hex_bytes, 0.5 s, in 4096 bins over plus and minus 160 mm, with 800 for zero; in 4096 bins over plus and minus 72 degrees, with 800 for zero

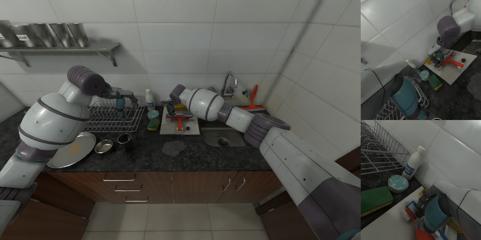R -64 570 707, 1 100 0, -33 0 94, 28, tips 20 34 153, 34 83 155, 9 82 154. L -274 400 508, 0 100 0, -26 0 -97, 86, tips 21 -5 153, 30 -111 155, 6 -112 154. Base. Head 0 42. Camera 645, 0 67 74, 100 0 0

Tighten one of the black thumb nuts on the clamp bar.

7ED80C8027FA801421C6A8138257FF7F77E4800800800800800800800800800800461800800800800800800800800800800800800800800
